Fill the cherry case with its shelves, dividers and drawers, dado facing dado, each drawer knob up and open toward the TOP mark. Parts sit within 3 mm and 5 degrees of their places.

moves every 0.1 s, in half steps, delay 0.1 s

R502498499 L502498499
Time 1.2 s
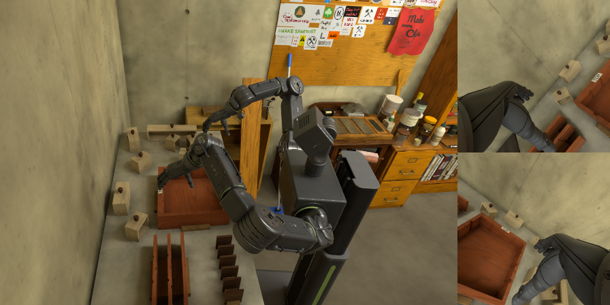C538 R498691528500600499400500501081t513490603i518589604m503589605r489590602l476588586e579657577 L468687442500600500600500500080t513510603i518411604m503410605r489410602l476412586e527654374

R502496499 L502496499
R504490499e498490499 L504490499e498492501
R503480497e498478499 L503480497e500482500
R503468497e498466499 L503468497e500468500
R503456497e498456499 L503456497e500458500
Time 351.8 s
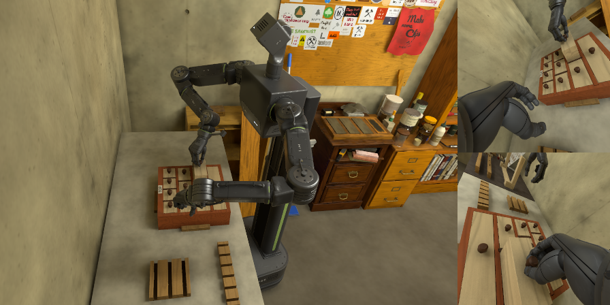C538 R482729523508600494442500418007t514531604i520552606m505548604r492536547l482535543e453670608 L478713438500600500567500426030t512482604i520440605m505439605r491466556l482467550e564661425

R500486506t502513495i497487495
hold
hold
R502496501
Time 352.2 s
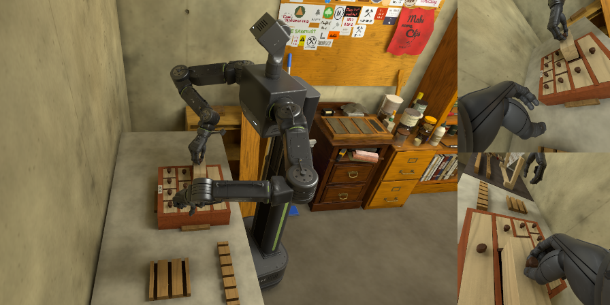C538 R482728523508599494442500418007t514530604i520552605m505547604r492536547l482535543e453669609 L478713439500600500567500426030t512482604i520440605m505439605r491466556l482467550e564661425

hold
hold
Rt501515494
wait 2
R502496501498496499500
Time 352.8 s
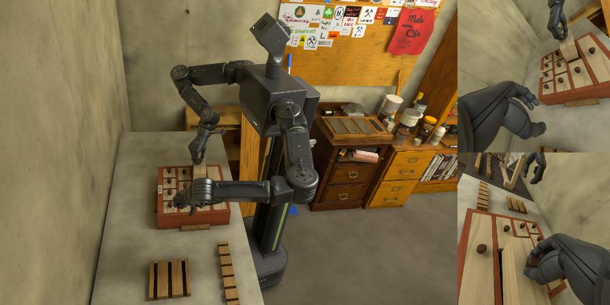C538 R482727523508600494442500418007t514530604i519552605m505547603r492536547l482535543e453669608 L478713439500600500567500426030t512482604i520440605m505439605r491466556l482467550e564661425

R502496501497490497500
R502496501497488497500
R501496502
R501496504498494499500
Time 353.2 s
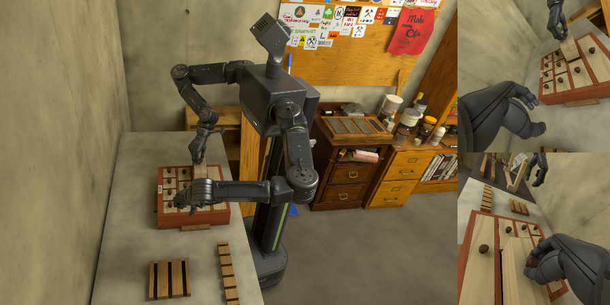C538 R482727523510599493446499416007t514530604i519552605m505547603r492536547l482535543e453668610 L478713438500600500567500426030t512482604i520440605m505439605r491466556l482467550e564661425

hold
hold
R501498502500500500500
Rt500515494i498487495
hold
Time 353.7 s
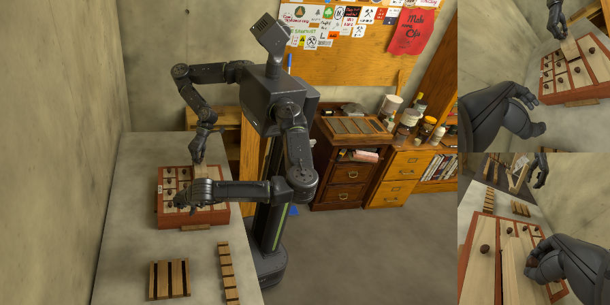C538 R482727523510599493448499415007t514530604i519552605m505547603r492536547l482535543e453668611 L478713439500600500567500426030t512482604i520440605m505439605r491466556l482467550e564661425

hold
R501502504500502500500
R501504504
R501506504
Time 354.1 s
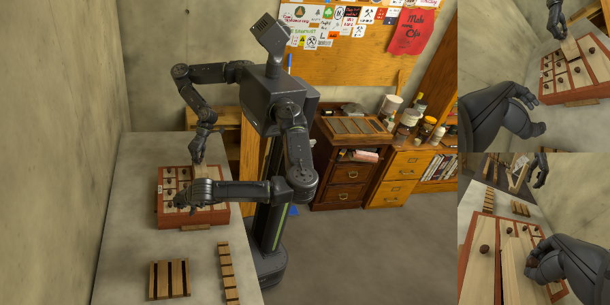C538 R482727523510599493447499415007t514530604i520552605m505547603r492536547l482535543e453668610 L478713438500600500567500426030t512482604i520440605m505439605r491466556l482467550e564661425

R501506504
R502506501
R502504501
R503504503e499496496
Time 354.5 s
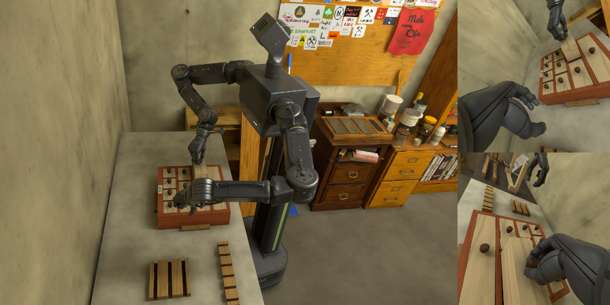C538 R482728523510599493447499415007t514530604i520552605m505547603r492536547l482535543e453669610 L478713439500600500567500426030t512482604i520440605m505439605r491466556l482467550e564661425

R501502504
R499502504
hold
R499500502
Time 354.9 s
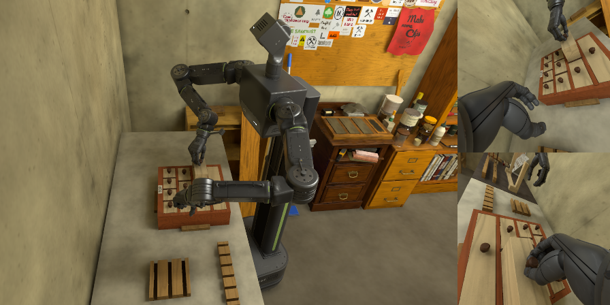C538 R482729523510599493447499415007t514530604i520552605m505547603r492536547l482535543e453668610 L478713438500600500567500426030t512482604i520440605m505439605r491466556l482467550e564661425

R500500500
R500504500
R502506501t499515494
R503504503500500500500
